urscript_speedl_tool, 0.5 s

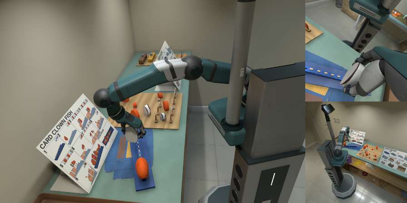R -149 626 767, -18 95 24, 97 22 -14, 51, tips 15 13 125, 23 79 126, 6 79 126. Base. Camera 1637, -5 52 85, 100 9 0

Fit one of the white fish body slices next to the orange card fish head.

speedl(in_tool([0.000, 0.000, 0.000, 0.00, 0.00, 0.00]), a=5)
rq_move(158)
set_thumb([0.000, 0.000, 0.000])
set_index([0.000, 0.000, 0.000])
set_middle([0.000, 0.000, 0.000])
set_base([0.100, 0.012, 0.496])
